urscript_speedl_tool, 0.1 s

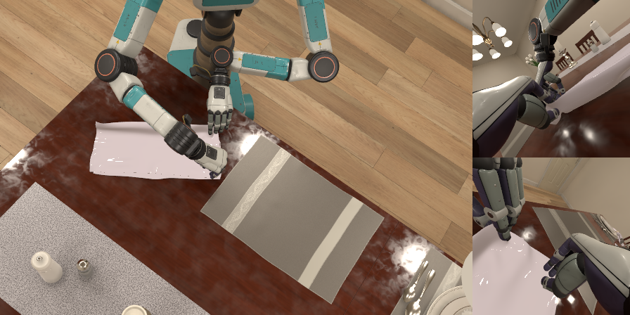R 112 1542 656, -2 100 0, 100 2 -7, 5, tips 12 25 122, 21 47 119, 4 44 122, -13 48 120, -28 50 106. L 108 1518 770, 0 82 -57, 1 57 82, 0, tips 18 -45 121, 21 -61 122, 3 -49 124, -12 -49 119, -28 -52 107. Camera 1557, 11 91 40, 99 -12 0

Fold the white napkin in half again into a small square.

speedl(in_tool([0.000, 0.000, 0.000, 0.00, 0.00, 0.00]), a=5) # right
rq_move(241) # right
set_thumb([0.000, 0.000, 0.000]) # right
set_index([0.000, 0.000, 0.000]) # right
set_middle([0.000, 0.000, 0.000]) # right
set_ring([0.000, 0.000, 0.000]) # right
set_little([0.000, 0.000, 0.000]) # right
speedl(in_tool([-0.002, 0.041, -0.009, 0.14, 0.03, -0.02]), a=5) # left
rq_move(255) # left
set_thumb([0.000, 0.000, 0.000]) # left
set_index([0.000, 0.000, 0.000]) # left
set_middle([0.000, 0.000, 0.000]) # left
set_ring([0.000, 0.000, 0.000]) # left
set_little([0.000, 0.000, 0.000]) # left
